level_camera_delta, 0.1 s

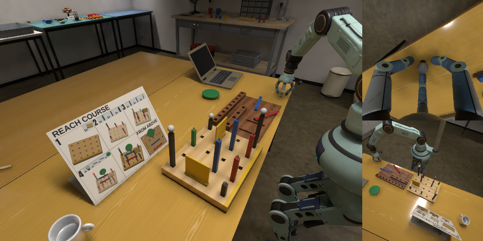R 675 629 1190, 0 100 1, -100 0 4, 41, tips 0 -29 147, 25 14 147, -25 14 146. Base. Camera 1373, -1 58 81, 100 1 0

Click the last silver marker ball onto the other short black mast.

R500500500500500500498t500503500i498499500m502499500 B500500500
